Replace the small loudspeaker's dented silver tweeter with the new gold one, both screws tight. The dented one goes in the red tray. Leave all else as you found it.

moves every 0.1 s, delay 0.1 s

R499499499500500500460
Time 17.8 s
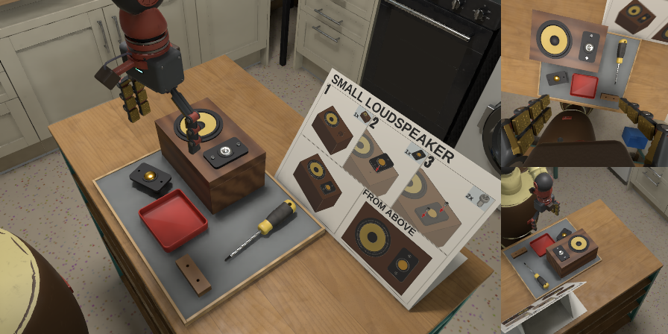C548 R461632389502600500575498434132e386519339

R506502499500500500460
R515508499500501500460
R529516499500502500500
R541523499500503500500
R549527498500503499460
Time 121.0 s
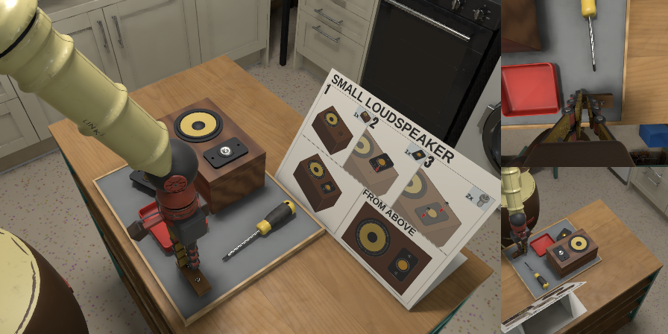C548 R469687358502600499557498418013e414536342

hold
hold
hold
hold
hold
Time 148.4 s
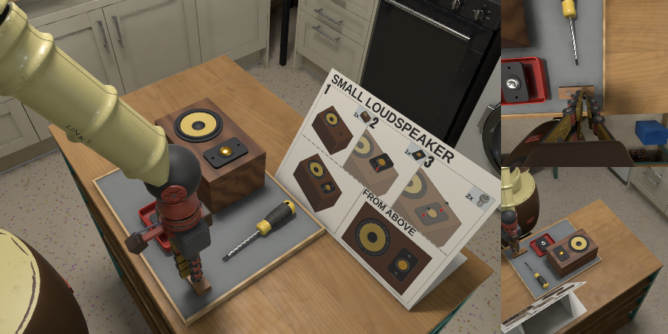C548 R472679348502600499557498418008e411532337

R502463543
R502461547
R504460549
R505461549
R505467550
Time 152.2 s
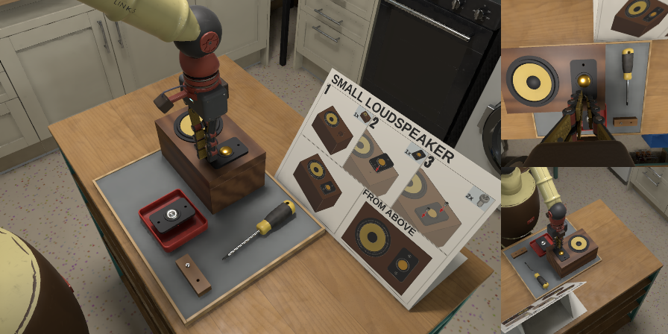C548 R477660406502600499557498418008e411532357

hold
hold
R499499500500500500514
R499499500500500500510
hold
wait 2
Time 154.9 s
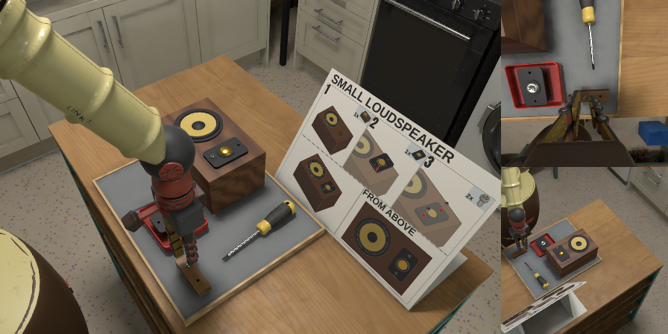C548 R468680357502600500557499418018e409532340

R499506500
R499502500
R499500500
hold
hold
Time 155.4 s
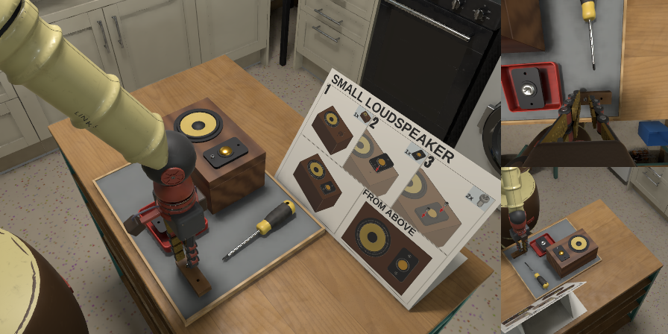C548 R468683358502600499557498418018e412533341

hold
R499501499
R499504498
R498507498
R498508500
R499507500
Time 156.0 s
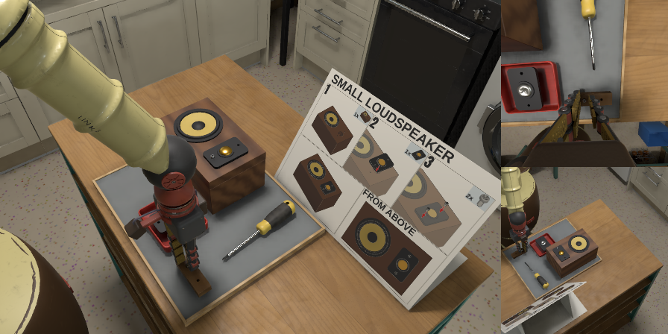C548 R468686357502600499557498418018e413534341

R500505500
hold
hold
R499501500500500500491
R499501500500500500491
R499501500500500500491
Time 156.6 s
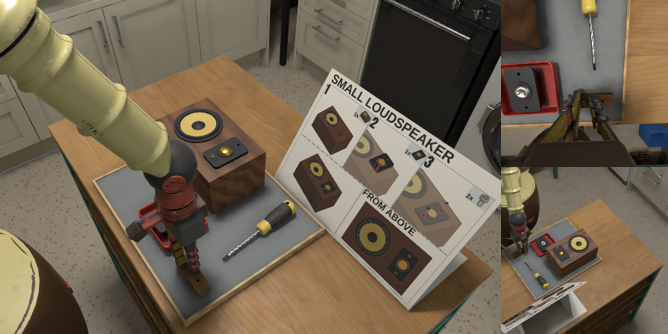C548 R468687358502600499557498418018e415535342

hold
hold
R499501499500500499492
R499500499500500500490
hold
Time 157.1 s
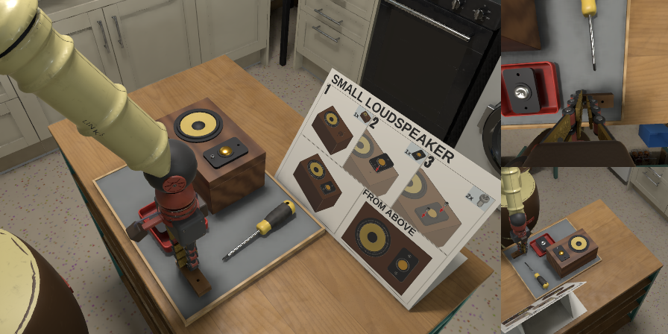C548 R468688358502600499557498418008e415536342

hold
hold
hold
hold
R498498500
R498495500
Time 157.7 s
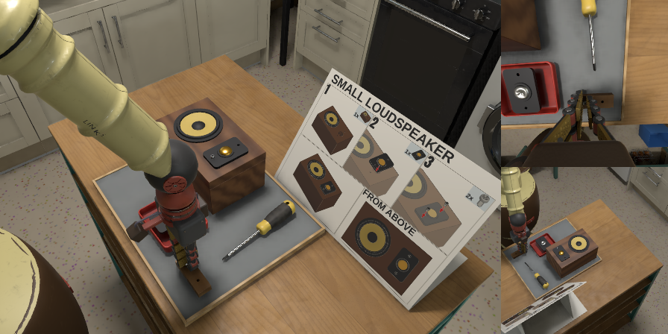C548 R469688358502600499557498418008e415536342

R499490499
R499486499
R499482499
R500477501
R505470511
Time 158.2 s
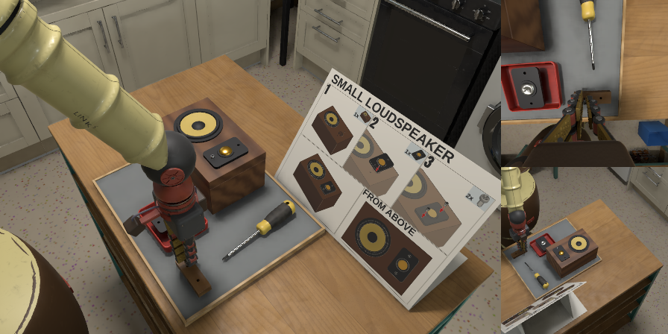C548 R468682357502600499557498418008e411533341

R509465522500500500500
R513459532
R514456537
R515456539
R515459539
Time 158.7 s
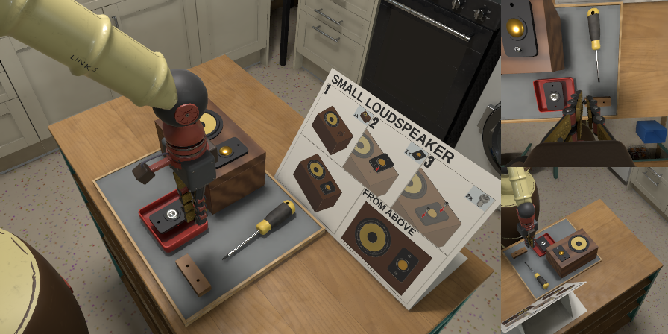C548 R474663371502600498557497418008e405528342

R517469542
R519480546
R522492551
R524497554
R522500555
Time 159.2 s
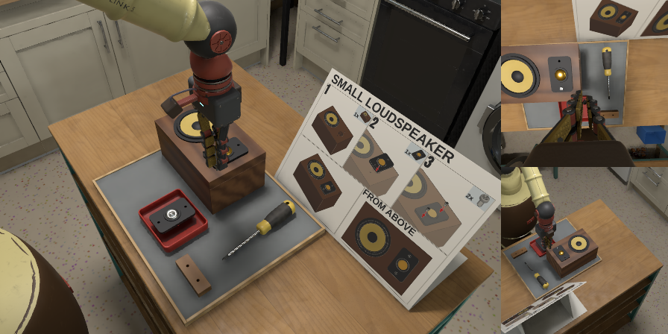C548 R485651395502600498557498418008e410529351

R520499554
R515498543
R510498529
R505503513
R501508503
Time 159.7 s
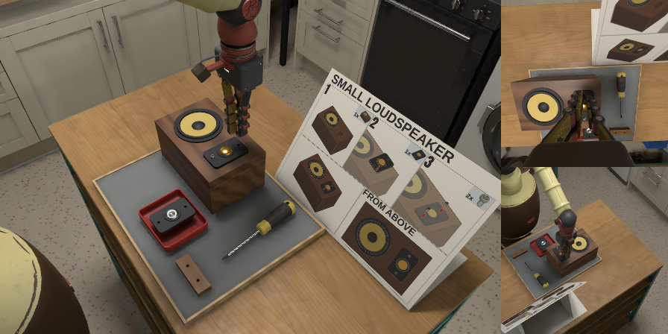C548 R494652418502600498557498418008e420537364

R499509499
R499506499
R499504499
hold
hold
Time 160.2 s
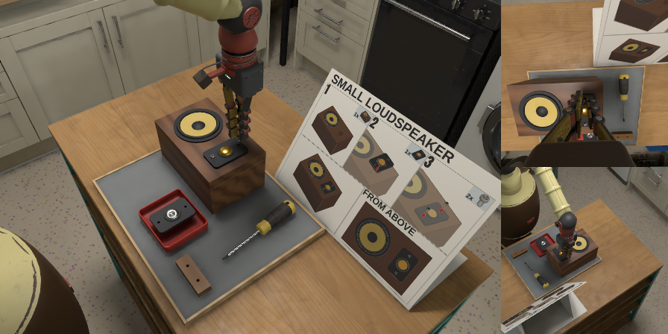C548 R494656418502600499557498418008e422539365

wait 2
R499500499
R499502499
R499504500
R499504500
R499502500
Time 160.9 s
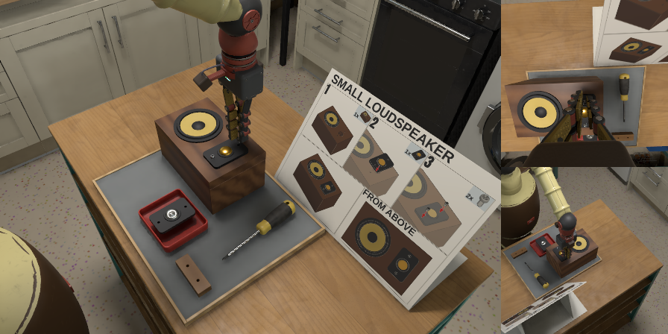C548 R494657418502600499557498418008e422539365

R499501500
hold
R499500499
R499500499
hold
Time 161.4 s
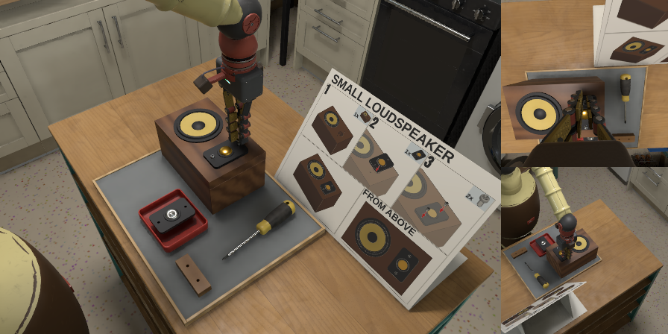C548 R494658418502600499557498418008e423540366

R499500499
R500500499
hold
R499500500
R499500500
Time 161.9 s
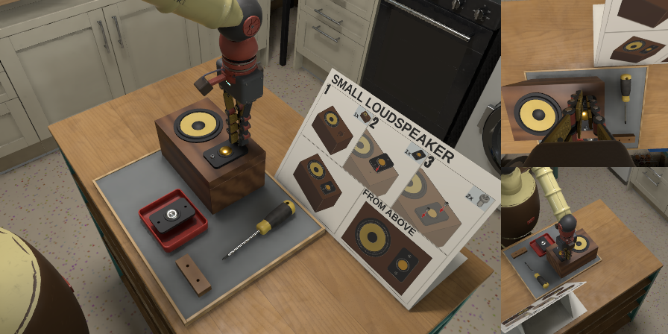C548 R494659418502600499557498418008e423540366

R499501500
hold
hold
R499498499
hold
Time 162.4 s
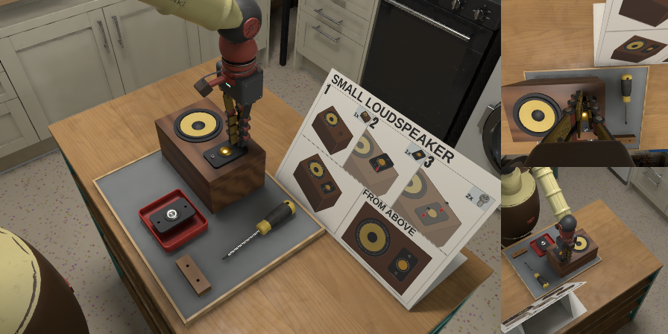C548 R494660418502600499557498418008e423540366

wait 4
R500499500
hold
hold
hold
R500499500500500500514
R500499500500500500510
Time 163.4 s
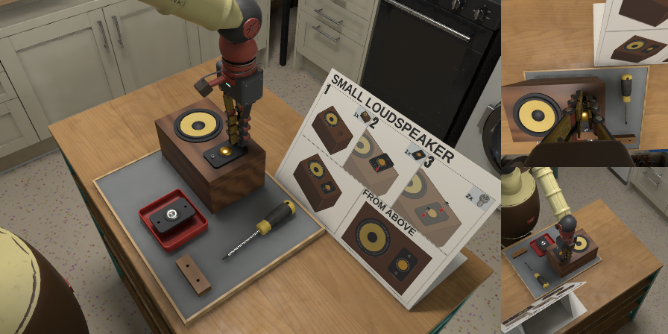C548 R494660418502600499557498418008e423541366

hold
R500499499501500499500
hold
hold
hold
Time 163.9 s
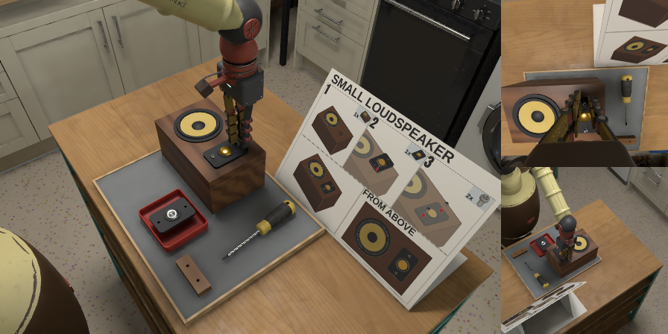C548 R494661418502600499557498418018e423540366

hold
hold
R499498500
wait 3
R499492499500500500532
R500486498
R506480492500499500500
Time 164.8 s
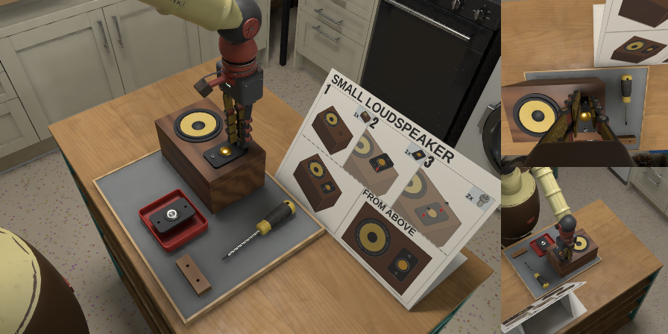C548 R494660418502600499557498418018e423540366

R513481482
R525488468500498500500
R533499457500497500500
R535511455500496500500
R532521460500496500500
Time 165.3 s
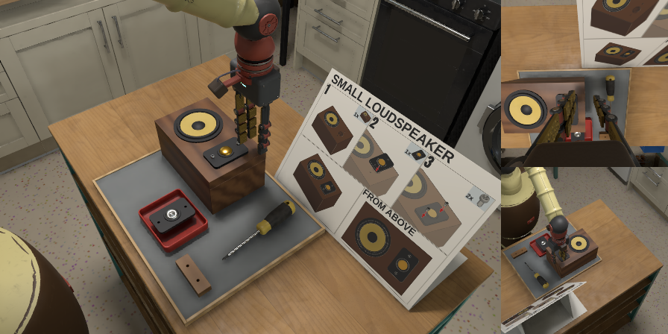C548 R503654406502600500559499420043e426539360

R525536468499496500500
R518546476499496499500
R511544483499497499500
R507533488500498499500
R503522494
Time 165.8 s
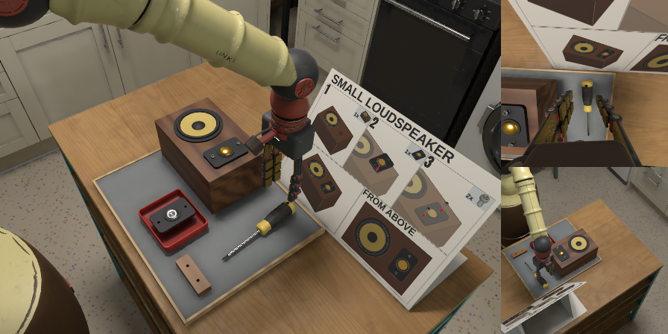C548 R516672390501600500565499424050e438548357

R499516497
R499509500
R498506500
R499503501
R498501500
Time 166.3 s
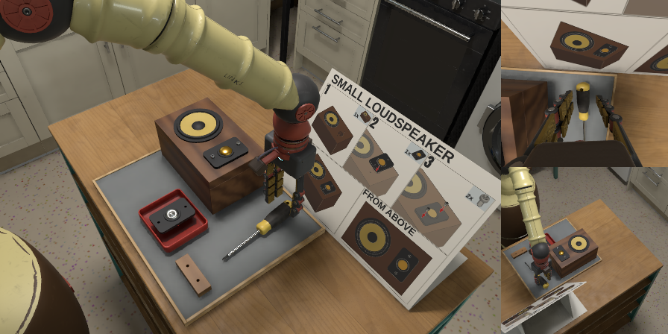C548 R517681389502600500565499424050e442552358

hold
hold
hold
R497505500500501499500
R496511500500502499500
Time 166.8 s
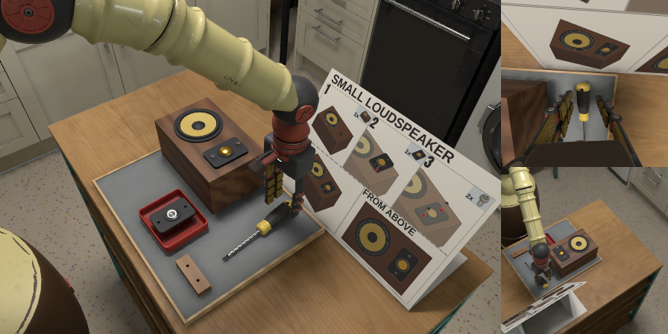C548 R517681389502600500565499424050e442552358

R496515499500502500500
R498515499
R499513499
R499510500
R498504500
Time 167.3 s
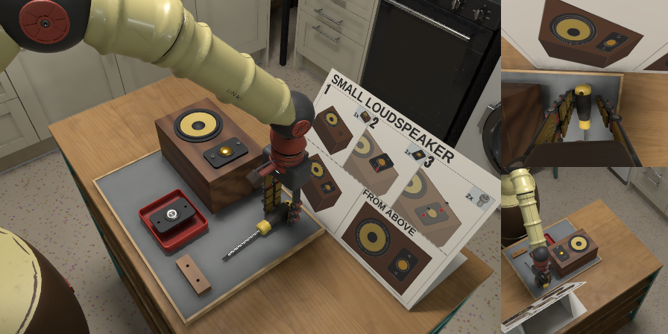C548 R517690389502600500564499423050e444556359

hold
hold
R499498500500500500479
hold
hold
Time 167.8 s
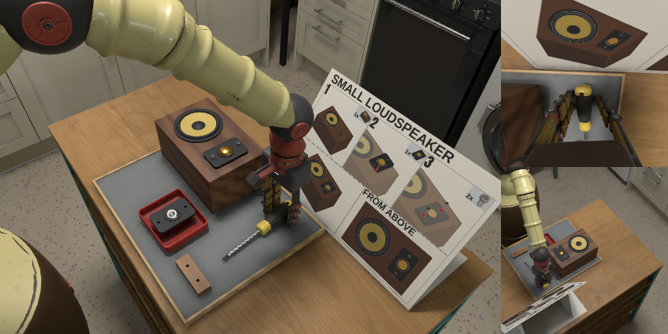C548 R516691389502600500564499423050e445556359

hold
hold
hold
hold
hold
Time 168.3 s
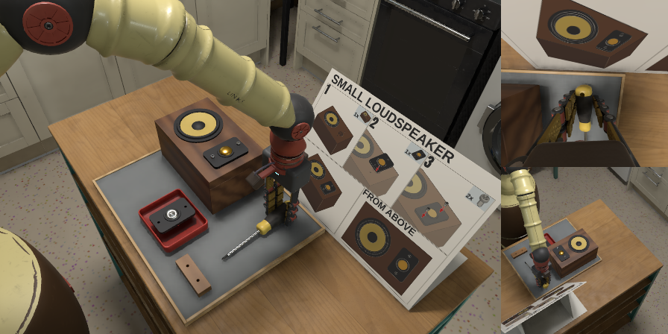C548 R517690389502600500564499423033e445557359

R498498500500500500493
hold
hold
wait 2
R499488499502500497500
R499477499505499494500
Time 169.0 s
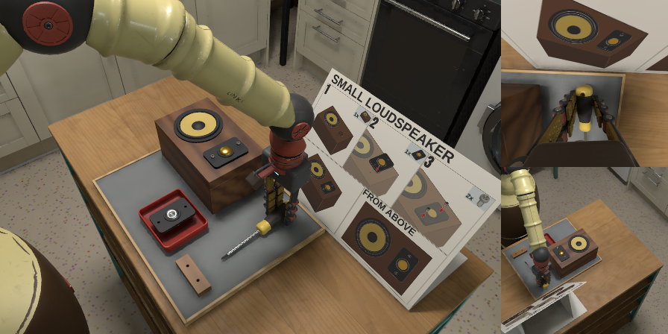C548 R516690389502600500564499423033e445556359

R499467499509495491500
R497467499511491489500
R497468499513489488500
R496470499513488489500
R496472499514488489500
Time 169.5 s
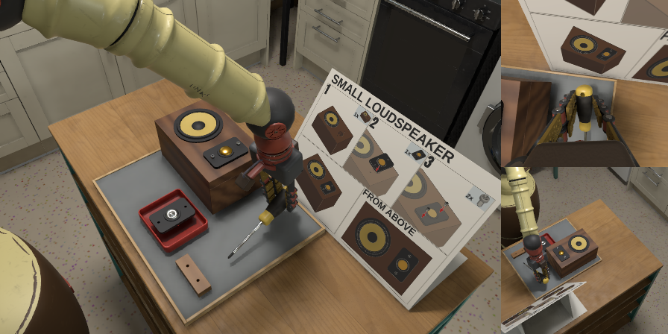C548 R516678388518597517571499430033e433545351

R496475498515489489500
R496476497516490489500
R496476497516491489500
R497477498517493489500
R498479498518495489500
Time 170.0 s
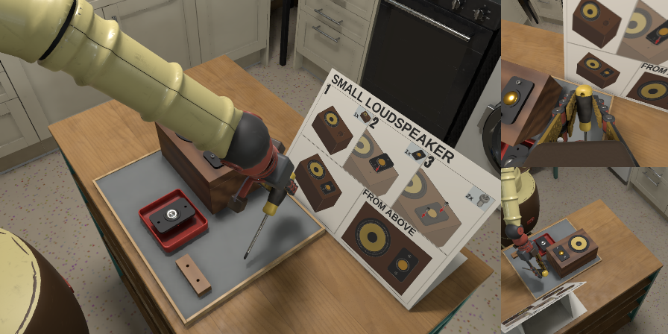C548 R515667386530584545583500444033e420541340

R498481498519497489500
R498484499520498489500
R497487499520499489500
R498489498519500490500
R498493498516500491500
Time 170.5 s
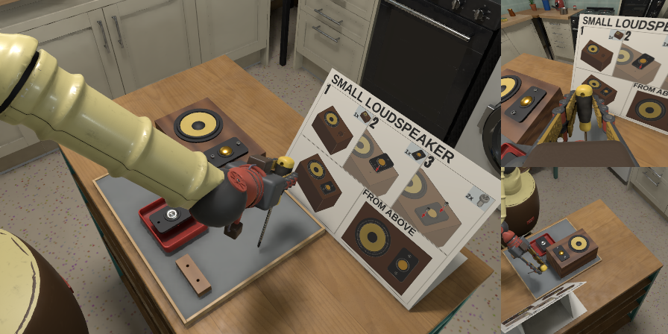C548 R514660385541557571586501449032e413548332

R498498498513500493500
R497504498
R497508498503500498500
R497506499
hold
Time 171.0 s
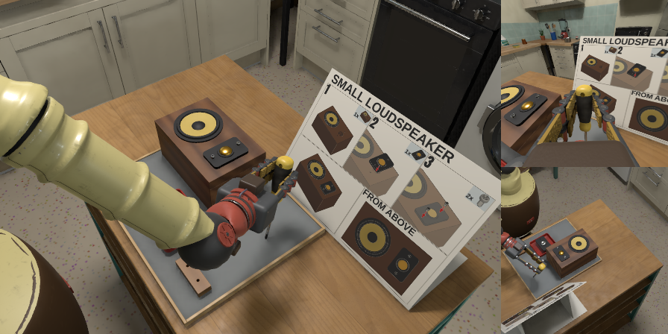C548 R514661384547538580586502449033e414556330

R497506498
hold
R496506498497500501500
R495506496491500505500
R493506494485499509500
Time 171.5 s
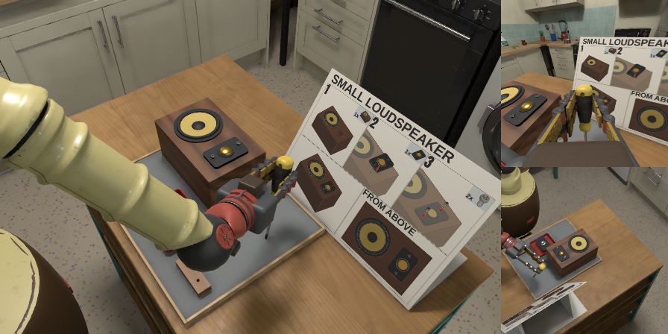C548 R514661384547539579586501448033e414556330

R492506492481499511500
R492506491481500511500
R493506491482500510500
R492507491481500510500
R492508491481500511500
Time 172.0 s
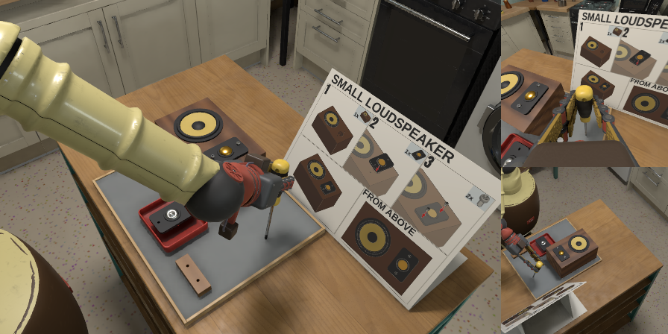C548 R512658381538567564586501449031e411544332

R493508491480500511500
R493508491480500511500
R493509491481500511500
R493509491481500511500
R493510491481500511500
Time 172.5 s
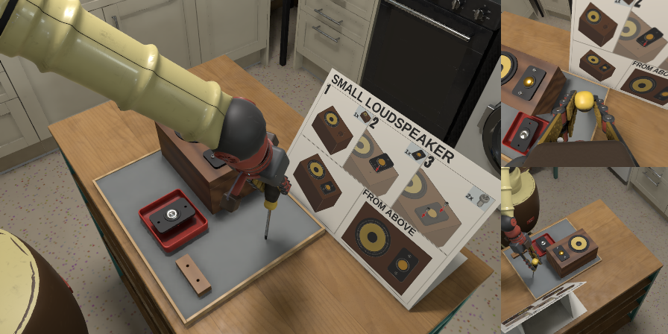C548 R510657377524589538586500449031e414535337

R493510492481500511500
R492511491481500511500
R492511491480500511500
R494510492482500510490
R496509494488500507500
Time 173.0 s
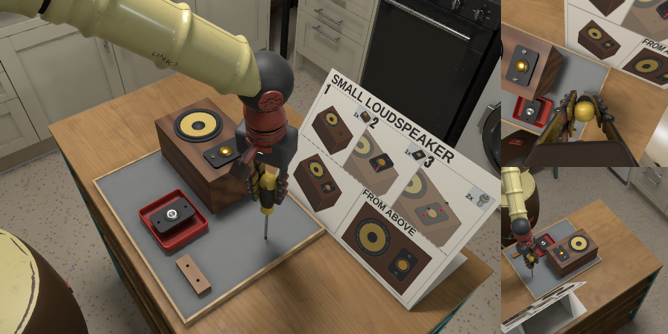C548 R508656374506599508586499449031e422535344

hold
hold
R496508498
hold
hold
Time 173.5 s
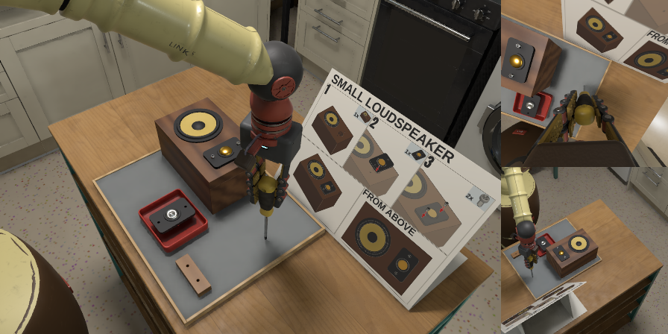C548 R508656373503600501586498449030e425537347

hold
R497502499
R496495499499499500500
R494482501499493500500
R492469506500485500500
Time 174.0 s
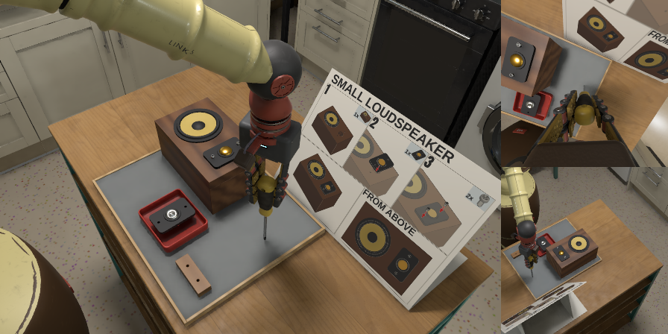C548 R508656373502600500587498451030e424537347

R486461514500470500500
R481462520500458500500
R479461523500451500500
R478463522500450501500
R478463522500450501500
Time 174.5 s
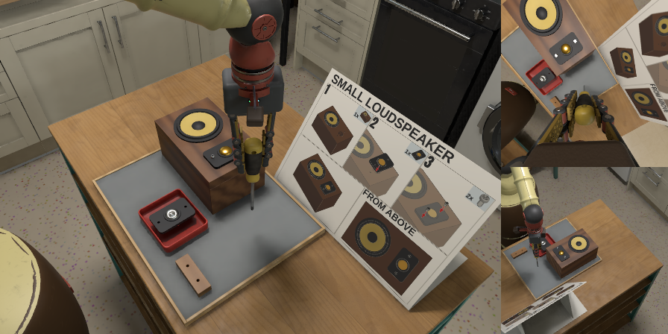C548 R502637381502600501599498514030e414530347

R477464523500450500500
R476466525500450500500
R475469527500449501500
R473476531500449501500
R472483532501451501500
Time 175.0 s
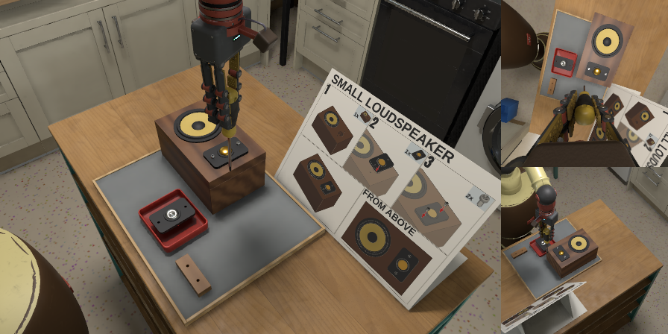C548 R493620395500600501550499587030e404525347

R476489527501460501500
R483493519501471500500
R491501509501484500500
R496509501
R499510498
